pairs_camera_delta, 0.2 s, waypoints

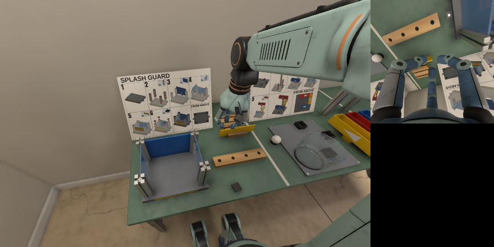R 158 -2 523, 0 67 74, -79 -46 41, 24, tips 0 -20 147, 18 10 147, -17 10 147. Base. Head -12 48. Camera 574, 0 -67 -74

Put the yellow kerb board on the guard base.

position x=+21 y=-4 z=+24 rotation rx=+0.0 ry=+5.7 rz=+6.3 grip=+1 thumb thumb_x=+0 thumb_y=+1 thumb_z=+0 index index_x=+0 index_y=+0 index_z=+0 middle middle_x=+0 middle_y=+0 middle_z=+0 | head pan=+0.2 tilt=+0.0
